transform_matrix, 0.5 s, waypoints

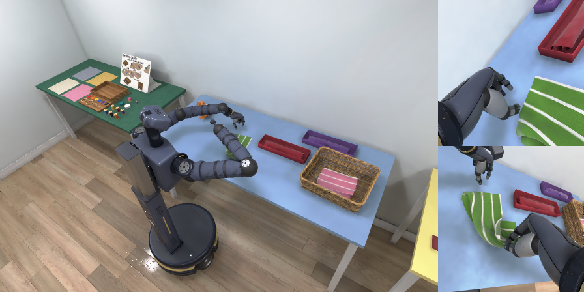R 425 -183 168, -9 20 -98, 96 -23 -14, 0, tips 14 39 125, 16 53 126, 7 44 67, -10 42 60, -21 41 54. L 682 -49 88, -2 -6 -100, -95 31 0, 22, tips 15 -21 124, 15 -73 125, 6 -43 74, -10 -40 66, -22 -40 59. Base. Camera -432 -1073 1336, 48 55 -69, 68 -72 -10
right matrix: 0.250 0.964 -0.091 0.425 0.953 -0.228 0.200 -0.183 0.172 -0.137 -0.976 0.168; gripper: 0.000; thumb: 0.014 0.039 0.125; index: 0.016 0.053 0.126; middle: 0.007 0.044 0.067; ring: -0.010 0.042 0.060; little: -0.021 0.041 0.054
left matrix: -0.311 -0.950 -0.015 0.682 -0.948 0.312 -0.060 -0.049 0.061 -0.004 -0.998 0.088; gripper: 0.022; thumb: 0.015 -0.021 0.124; index: 0.015 -0.073 0.125; middle: 0.006 -0.043 0.074; ring: -0.010 -0.040 0.066; little: -0.022 -0.040 0.059
base: 0.000 0.000 0.000

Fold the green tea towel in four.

right matrix: 0.245 0.965 -0.091 0.426 0.954 -0.223 0.199 -0.182 0.172 -0.136 -0.976 0.167; thumb: 0.016 0.047 0.123; index: 0.017 0.045 0.124; middle: 0.007 0.044 0.066; ring: -0.010 0.042 0.059; little: -0.021 0.041 0.053
left matrix: -0.312 -0.950 -0.017 0.682 -0.948 0.312 -0.060 -0.047 0.062 -0.003 -0.998 0.088; thumb: 0.015 -0.022 0.124; index: 0.014 -0.072 0.125; middle: 0.006 -0.043 0.075
base: 0.000 0.000 0.001
